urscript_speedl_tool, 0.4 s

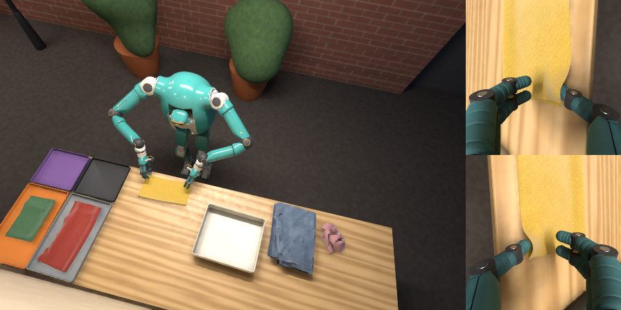R -500 1647 732, 20 74 -64, -18 -62 -77, 34, tips 0 -26 146, 12 25 146, -12 25 147. L -223 1647 669, -46 74 -49, 18 62 76, 34, tips 0 26 145, 12 -24 146, -12 -25 146. Base. Camera 2483, 5 87 48, 100 -5 0

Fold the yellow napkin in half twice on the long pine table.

speedl(in_tool([0.017, -0.029, -0.047, 0.00, 0.00, 0.00]), a=5) # right
rq_move(187) # right
set_thumb([0.000, 0.000, 0.000]) # right
set_index([0.000, 0.000, 0.000]) # right
set_middle([0.000, 0.000, 0.000]) # right
speedl(in_tool([0.016, 0.031, -0.049, 0.00, 0.00, 0.00]), a=5) # left
rq_move(187) # left
set_thumb([0.000, 0.000, 0.000]) # left
set_index([0.000, 0.000, 0.000]) # left
set_middle([0.000, 0.000, 0.000]) # left
set_base([0.000, 0.000, 0.000])
